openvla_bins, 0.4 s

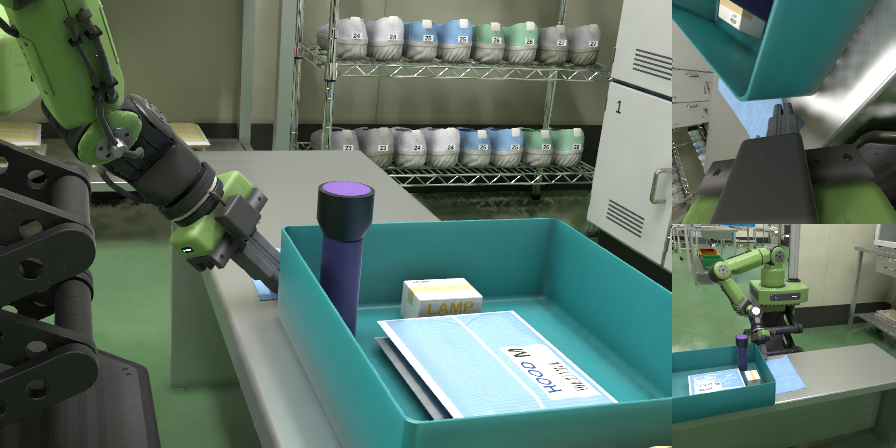R -61 60 963, 63 65 43, -44 75 -49, 2. Camera 400, 7 -94 -33

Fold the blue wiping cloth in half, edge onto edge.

132 115 130 143 133 117 1
